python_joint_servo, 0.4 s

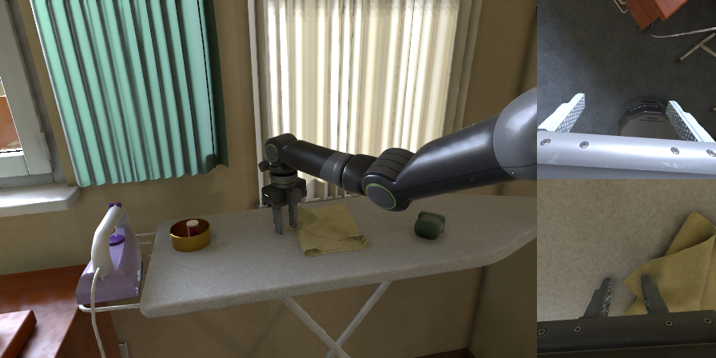R joints 48 31 42 24 -94 4, 642 -453 893, -1 -2 -100, -27 -96 2, 38. L joints 45 10 62 11 -106 7, 641 235 895, 0 0 -100, 0 -100 0, 110. Torso joints 774. Camera 193 231 1342, 55 -75 -36, -82 -57 -5
right.servo_j([0.835, 0.539, 0.738, 0.415, -1.641, 0.075])
right.gripper.move(0.038)
left.servo_j([0.786, 0.167, 1.079, 0.197, -1.844, 0.114])
left.gripper.move(0.110)
torso.move(0.774)

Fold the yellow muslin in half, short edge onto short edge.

right.servo_j([0.836, 0.558, 0.714, 0.429, -1.630, 0.053])
right.gripper.move(0.008)
